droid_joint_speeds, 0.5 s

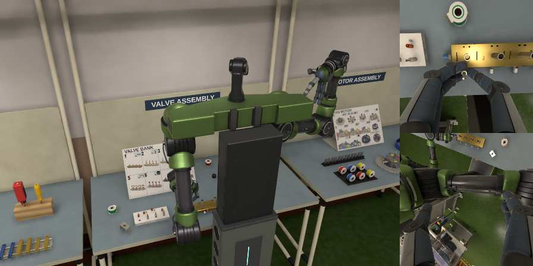R joints 69 68 109 2 111 -2, 164 -449 1515, -18 50 -85, 36 -77 -53, 126, tips 0 -75 146, 12 74 147, -12 74 147. L joints -6 -32 135 40 -89 89, 301 123 919, 24 -3 -97, -12 -99 0, 1, tips 0 10 146, 12 -8 147, -12 -9 147. Torso joints 693. Base. Camera -1059 483 2111, 84 -26 -48, -30 -95 0

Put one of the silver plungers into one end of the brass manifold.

[0.00, 0.00, 0.00, 0.00, 0.00, 0.00, 0.00, 0.000, 0.000, 0.000, 0.000, 0.000, 0.000, 0.000, 0.000, 0.000, -0.17, 0.12, -0.10, -0.14, 0.08, 0.18, 1.00, 0.000, 0.000, 0.000, 0.000, 0.000, 0.000, 0.000, 0.000, 0.000, 0.000, 0.000, 0.000, 0.000]
